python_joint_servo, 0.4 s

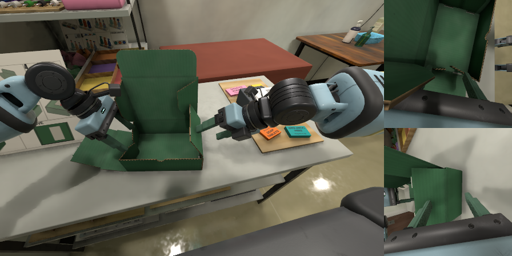R joints 125 63 -95 132 78 -44 80, 465 -131 101, 36 60 -71, 5 -77 -63, 80. L joints 117 41 -80 99 103 -79 -44, 521 120 83, -6 -39 -92, -98 19 -2, 75. Torso joints 323. Base. Head -13 48. Camera 215 -18 422, 65 -14 -75, -22 -98 0
right.servo_j([2.185, 1.092, -1.652, 2.312, 1.365, -0.766, 1.391])
right.gripper.move(0.080)
left.servo_j([2.048, 0.709, -1.398, 1.731, 1.791, -1.383, -0.763])
left.gripper.move(0.075)
torso.move(0.323)
base.move(0.000, 0.000, 0.000)
head.move(-0.221, 0.843)

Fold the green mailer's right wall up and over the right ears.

right.servo_j([2.186, 0.918, -1.674, 2.305, 1.193, -0.893, 1.620])
right.gripper.move(0.067)
left.servo_j([2.036, 0.703, -1.410, 1.725, 1.784, -1.381, -0.764])
left.gripper.move(0.074)
